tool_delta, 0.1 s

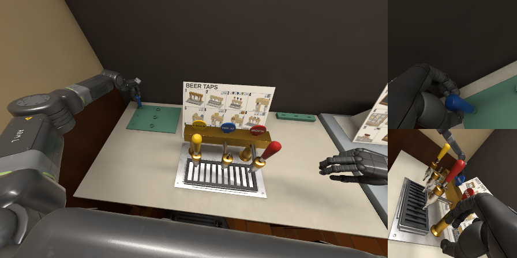R 413 397 127, -36 91 18, -82 -40 41, 26, tips 15 26 124, 24 67 126, 7 68 126, -10 40 66, -21 39 60. L -353 524 634, 1 100 0, 2 0 -100, 23, tips 15 -27 124, 24 -64 126, 6 -66 125, -10 -40 63, -21 -40 56. Base. Head 7 52. Camera 619, 0 80 60, 100 0 0

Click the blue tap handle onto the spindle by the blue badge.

R500500500500500500501t500499500i500499500m500500500r500500500l500500500 L499500498500500500485t501484496i499509497m499508497r500500498l500500499 E499500
